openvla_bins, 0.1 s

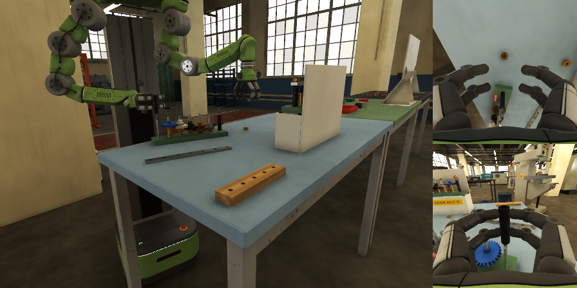R -240 -163 942, 66 19 -73, -75 20 -63, 12, tips 19 -15 130, 18 13 130, -18 14 130, -18 -14 130. L 147 -208 1146, 3 96 27, 57 20 -80, 50, tips 18 33 132, 18 -33 132, -18 -32 132, -18 33 131. Base. Camera 1118, -3 -96 -27

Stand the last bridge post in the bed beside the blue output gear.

128 129 128 128 128 128 0 128 128 128 128 128 128 128 128 128 128 128 128 128 128 128 128 128 128 101 128 128 128 128 128 128 128 128 128 128 128 128 128 128 128
